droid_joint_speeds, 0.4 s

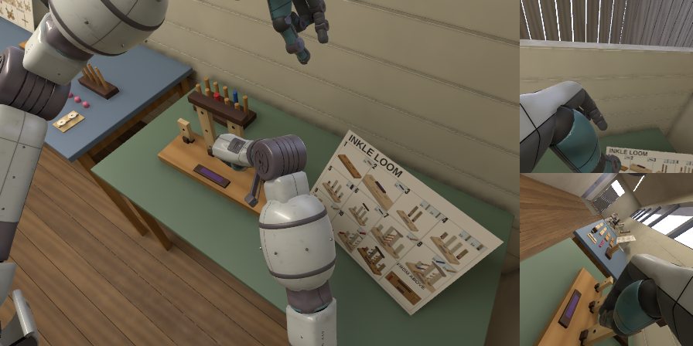R joints 103 5 -46 89 81 -78 -43, 727 257 1004, 23 32 -92, -30 92 25, 0, tips 19 51 153, 26 63 155, 9 56 79. L joints 154 42 -79 82 89 -74 72, 862 147 1347, 17 -58 -80, -96 -27 -1, 30, tips 22 -23 153, 22 -92 154, 9 -55 93. Torso joints 282. Base. Camera 479 -179 1637, 36 46 -81, 77 -64 -3

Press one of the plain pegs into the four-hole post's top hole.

[0.48, -0.29, -0.19, -0.69, 0.37, 0.07, 0.42, 1.00, 0.000, 0.000, 0.000, 0.000, 0.000, 0.000, 0.000, 0.000, 0.000, 0.04, -0.14, 0.18, -0.24, -0.03, -0.19, -0.11, 0.75, 0.000, 0.000, 0.000, 0.000, 0.000, 0.000, 0.000, 0.000, 0.000, -0.003, 0.000, 0.000, 0.000]
